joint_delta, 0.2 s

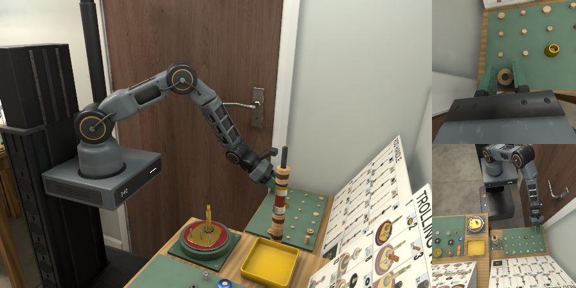R joints -31 57 93 -130 33 -27, 625 253 26, 83 2 -56, 2 -100 0, 30. Torso joints 430. Base. Camera 761 -742 567, -33 87 -37, 93 36 1

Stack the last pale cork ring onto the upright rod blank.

R500500500500500500471 B500500500
